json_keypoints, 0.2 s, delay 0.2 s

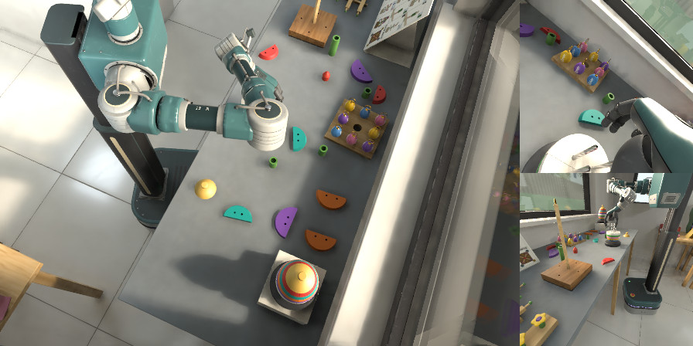R 401 68 955, 4 -2 -100, 94 -35 5, 63, tips 14 8 124, 24 85 125, 6 86 125, -10 41 66, -22 40 59. Base. Camera 384 -652 2061, 1 38 -93, 100 6 4
{"arm": {"points": [395.5, 70.8, 1074.4, 362.1, 82.6, 952.4, 439.7, 53.5, 956.6], "thumb": [14.4, 7.7, 124.3], "index": [24.1, 85.4, 125.2], "middle": [6.2, 85.8, 125.3], "ring": [-10.2, 40.7, 66.0], "little": [-21.8, 39.8, 58.8]}, "base": [0.0, 0.0, 0.000]}

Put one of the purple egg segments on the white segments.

{"arm": {"points": [395.1, 70.8, 1094.3, 361.5, 82.7, 972.4, 439.5, 53.5, 976.6], "thumb": [14.5, 7.5, 124.3], "index": [24.1, 86.2, 125.2], "middle": [6.2, 85.6, 125.3], "ring": [-10.2, 39.8, 66.2], "little": [-20.7, 38.8, 59.6]}}
